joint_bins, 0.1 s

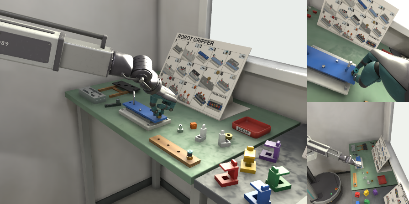R joints 43 74 117 31 -46 -32, 591 -379 60, 8 22 -97, 92 -39 -1, 0, tips 13 37 121, 17 59 122, 7 33 78, -9 30 71, -16 30 61. Torso joints 708. Base. Camera -281 -968 529, 76 53 -38, 58 -82 0

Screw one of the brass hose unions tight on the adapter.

121 127 121 90 138 189 0 128 127 129 128 129 129 128 128 127 128 128 127 128 128 128 128 128 128 128
